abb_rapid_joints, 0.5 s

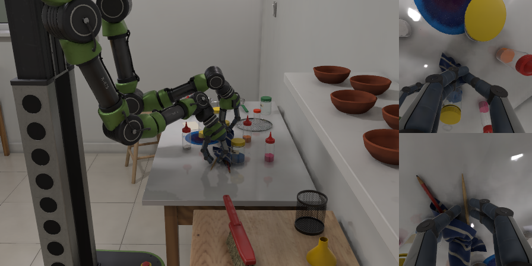R joints -51 16 80 -36 -78 -114, 454 140 23, 0 1 -100, -98 22 0, 14, tips 0 -16 146, 12 15 147, -12 15 147. L joints 7 0 112 -14 -75 -159, 510 297 94, 0 0 -100, 88 48 0, 0, tips 0 3 143, 12 -3 145, -12 -6 146. Torso joints 618. Base. Camera 507 -1347 728, -7 93 -37, 100 7 -1
T_ROB_R: MoveAbsJ [-51.0,15.6,80.5,-35.8,-77.9,-114.2], vmax, fine, tool0;
T_ROB_R: g_MoveTo 13.5;
T_ROB_R: Set_thumb [0.0,-15.9,145.7];
T_ROB_R: Set_index [11.5,14.8,146.7];
T_ROB_R: Set_middle [-11.5,14.6,146.7];
T_ROB_L: MoveAbsJ [6.5,-0.1,112.3,-14.5,-74.8,-158.9], vmax, fine, tool0;
T_ROB_L: g_MoveTo 0.0;
T_ROB_L: Set_thumb [0.0,3.2,142.8];
T_ROB_L: Set_index [11.5,-2.5,144.8];
T_ROB_L: Set_middle [-11.5,-5.9,145.8];
Set_torso [617.7];
Set_base [0.0,0.0,0.0];

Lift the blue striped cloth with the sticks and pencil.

T_ROB_R: MoveAbsJ [-50.9,15.6,80.0,-35.9,-77.5,-114.0], vmax, fine, tool0;
T_ROB_R: g_MoveTo 13.7;
T_ROB_R: Set_thumb [0.0,-15.9,145.6];
T_ROB_R: Set_index [11.5,14.5,146.6];
T_ROB_R: Set_middle [-11.5,14.2,146.7];
T_ROB_L: Set_thumb [0.0,-3.7,139.6];
T_ROB_L: Set_index [11.5,3.3,141.9];
T_ROB_L: Set_middle [-11.5,2.9,141.8];
Set_base [0.0,-0.1,0.0];
